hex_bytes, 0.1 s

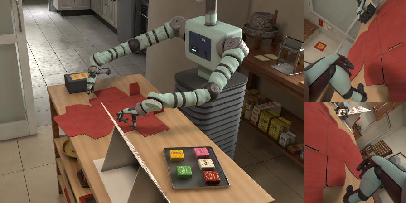R -301 841 1695, -16 96 -23, -10 -25 -96, 29, tips 13 11 91, 13 68 92, 5 36 62. L -89 841 1386, -27 96 -5, 91 24 -35, 28, tips 13 -11 91, 13 -68 91, 5 -36 63. Base. Camera 877, 2 46 89, 100 -5 0

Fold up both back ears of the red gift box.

80580580E800800800A5F8008008008008008008008008007FF80480B800800800A6F800800800800800800800800800800800800
